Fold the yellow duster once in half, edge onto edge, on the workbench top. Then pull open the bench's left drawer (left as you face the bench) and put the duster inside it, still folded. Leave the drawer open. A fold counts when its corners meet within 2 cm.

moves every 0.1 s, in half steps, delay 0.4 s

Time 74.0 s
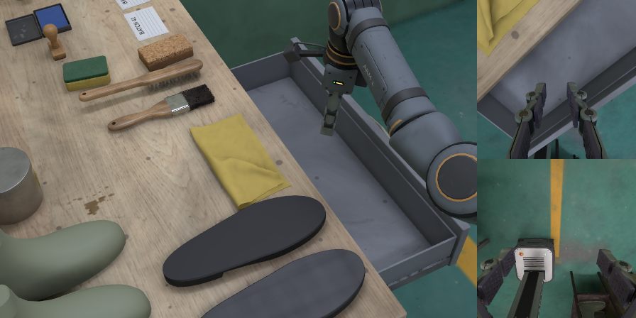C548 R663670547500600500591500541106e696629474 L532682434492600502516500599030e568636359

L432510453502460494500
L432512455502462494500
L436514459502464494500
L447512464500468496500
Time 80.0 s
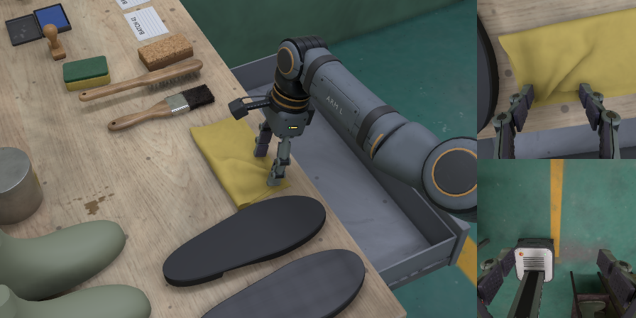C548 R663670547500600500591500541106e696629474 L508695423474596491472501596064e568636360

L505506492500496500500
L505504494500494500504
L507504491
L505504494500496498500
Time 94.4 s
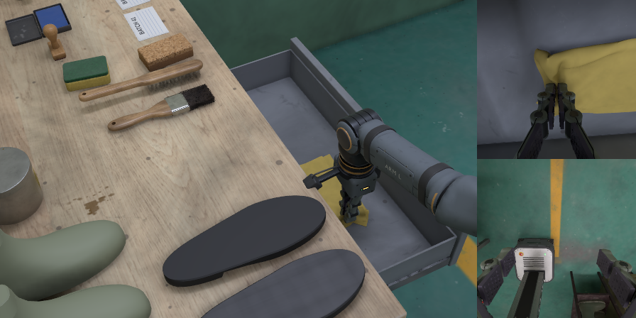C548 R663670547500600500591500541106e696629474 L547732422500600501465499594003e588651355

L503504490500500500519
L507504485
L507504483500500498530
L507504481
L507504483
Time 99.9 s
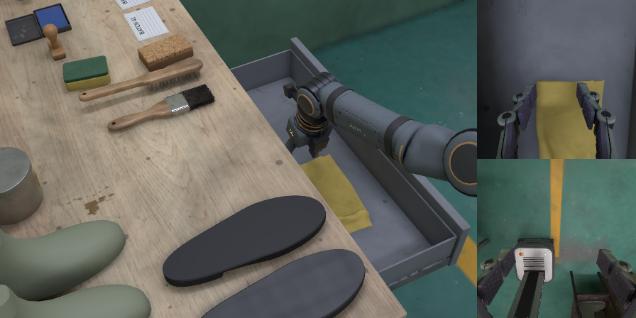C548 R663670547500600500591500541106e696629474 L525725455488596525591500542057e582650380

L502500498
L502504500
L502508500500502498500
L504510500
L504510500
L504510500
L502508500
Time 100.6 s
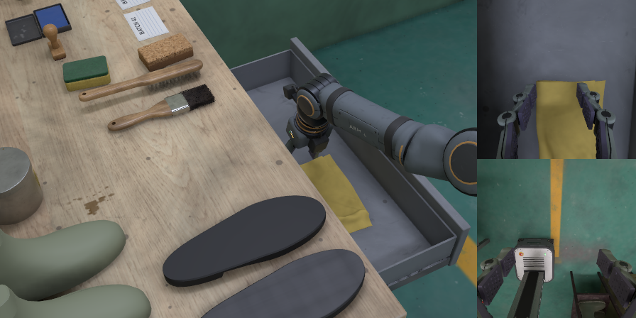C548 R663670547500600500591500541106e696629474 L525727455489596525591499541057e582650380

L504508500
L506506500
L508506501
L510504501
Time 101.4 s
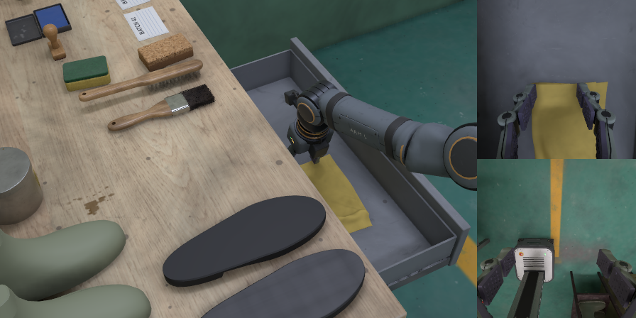C548 R663670547500600500591500541106e696629474 L527731456490596525591499541057e583650383

L508502501
L504502502
L504504500
L504504498
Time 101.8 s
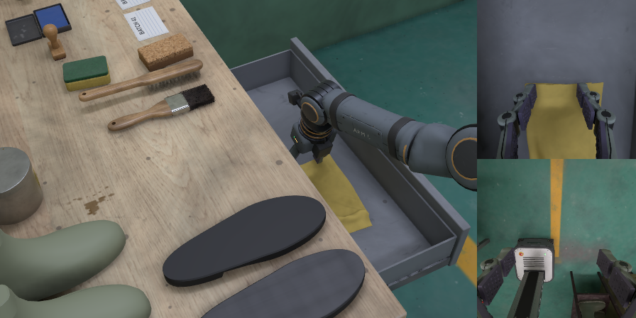C548 R663670547500600500591500541106e696629474 L529732457490596525591499541057e585651383

hold
hold
hold
hold
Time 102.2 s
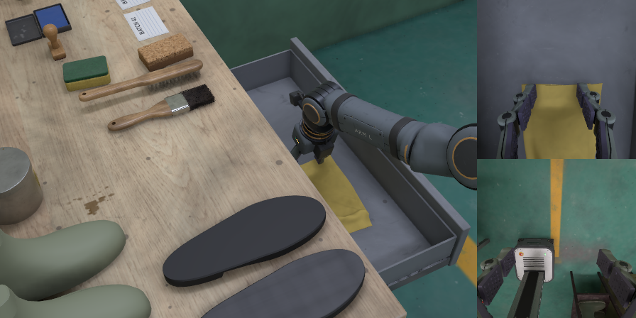C548 R663670547500600500591500541106e696629474 L529732457489596525591499541057e585651383

hold
L502494498
L504486500
L508478501
L514470505
L523460508
L527456510
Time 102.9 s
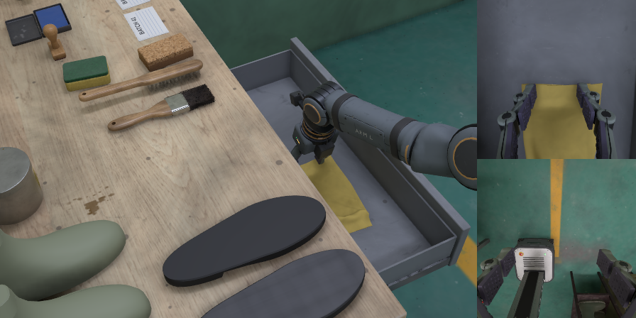C548 R663671547500600500591500541106e696629474 L529732457490596525591499541057e585651383

L525460508
L519470507
L510482503
hold
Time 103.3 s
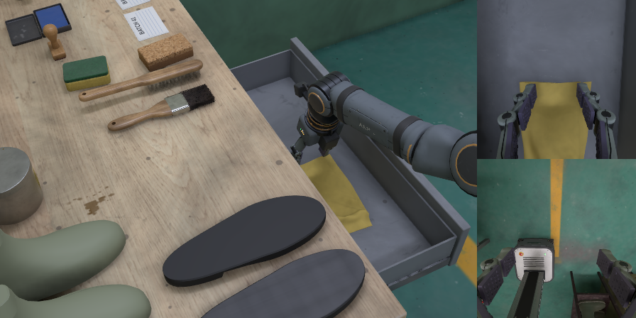C548 R663670547500600500591500541106e696629474 L533724459489596525591499541057e586652380

hold
hold
hold
hold
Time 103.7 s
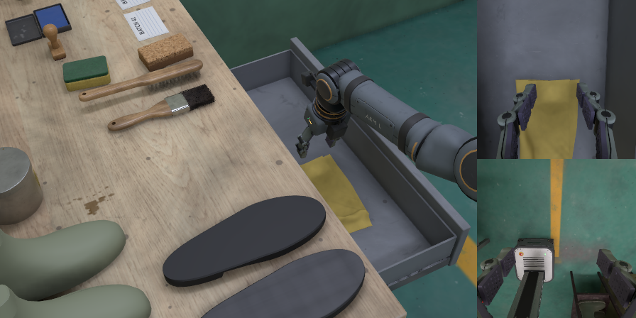C548 R663670547500600500591500542106e696629474 L535722459489596525591499541057e586653378

L502484498
L502468498
L502446496
L502432494
L499414492
L499400492500500500506
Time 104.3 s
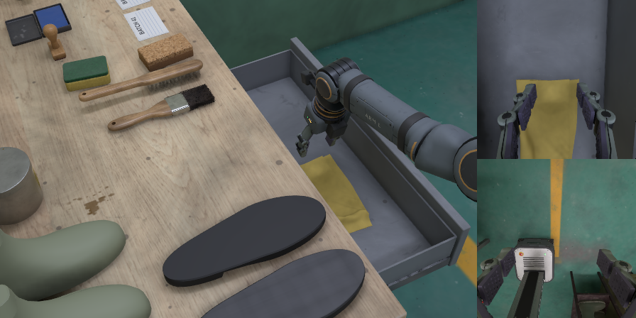C548 R663671547500600500591500542106e696629474 L535718459489596525591499541057e586652378

L499388490498500498500
L501384488496500498521
L501382486492500497500
L501382484490500495525
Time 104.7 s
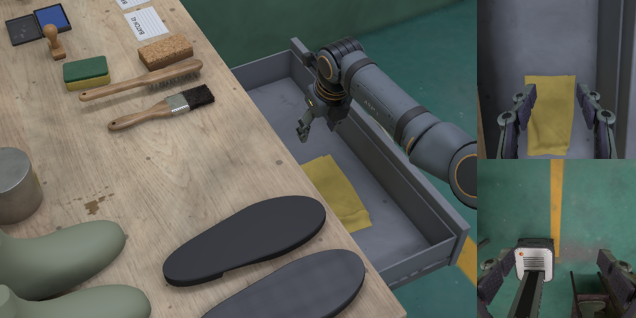C548 R663670547500600500591500541106e696629474 L534702458489596525591500541061e582650373

L503386482487500493500
L503392482488500495517
L503406484490498495500
L501422486492498497508
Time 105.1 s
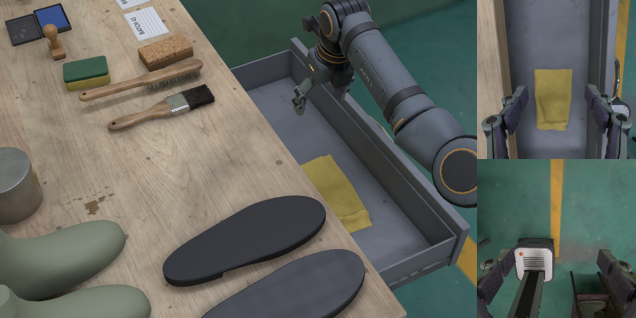C548 R663670547500600500591500541106e696629474 L534680456491597521591500541090e574644371

L503442490494500497500
L503460492
L502478494
L502490496498500500500
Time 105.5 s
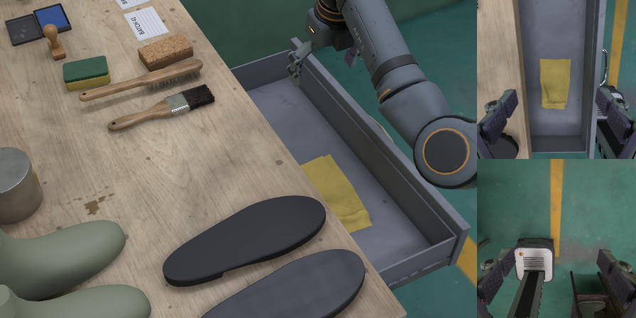C548 R663670547500600500591500541106e696629474 L534665453493599515591500542105e568638374

L502496498
hold
hold
hold
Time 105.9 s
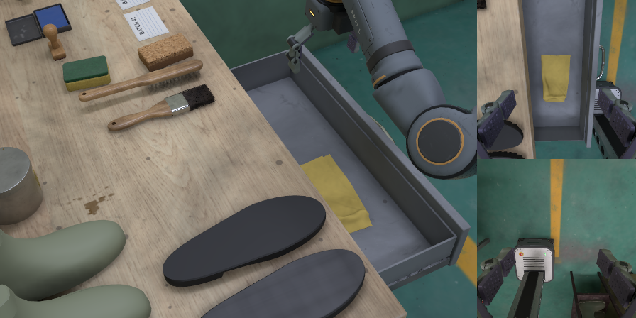C548 R663670547500600500591500541106e696629474 L534660452494599513591500542106e566636375

hold
hold
hold
hold
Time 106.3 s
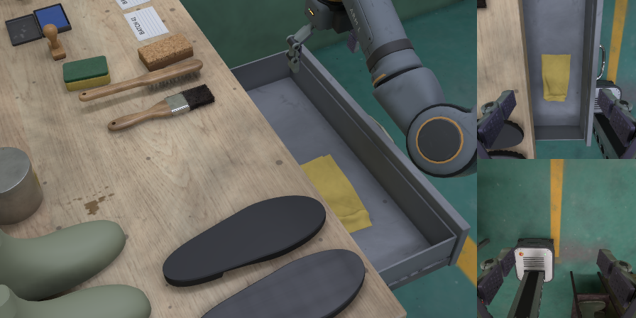C548 R663670547500600500591500541106e696629474 L534660452494599513591500542106e566636376

hold
hold
hold
hold
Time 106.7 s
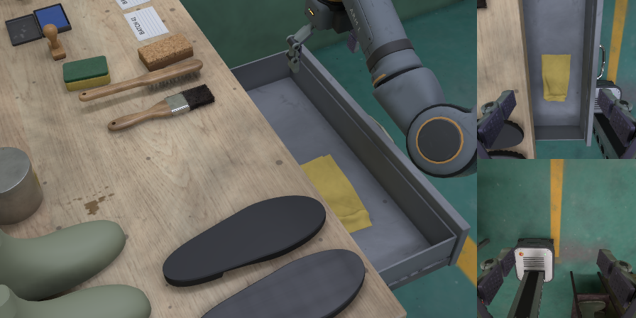C548 R663670547500600500591500541106e696629474 L534660452494599513591500542106e566636376

hold
hold
hold
hold
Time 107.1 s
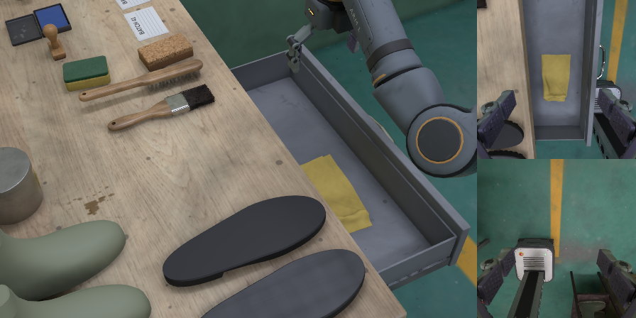C548 R663670547500600500591500541106e696629474 L534660452494599513591500542106e566636376

done
